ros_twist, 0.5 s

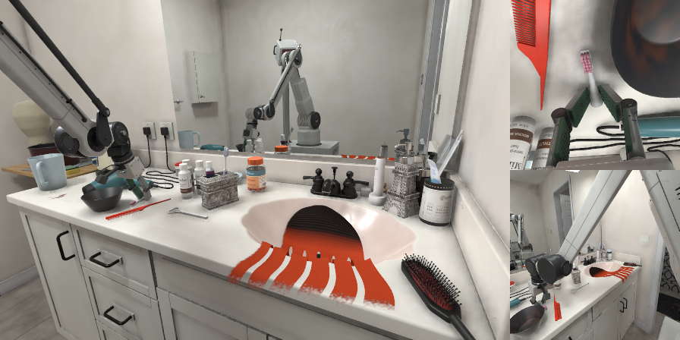R 633 190 14, 34 5 -94, -14 99 0, 17. Base. Camera 77 -581 325, 84 47 -26, 48 -88 -5

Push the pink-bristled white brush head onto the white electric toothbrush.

twist: {linear: {x: 0.000, y: 0.000, z: 0.087}, angular: {x: 0.00, y: 0.00, z: 0.00}}
gripper: {position: 0.000}
cmd_vel: {linear: {x: 0.000, y: 0.000}, angular: {z: 0.000}}
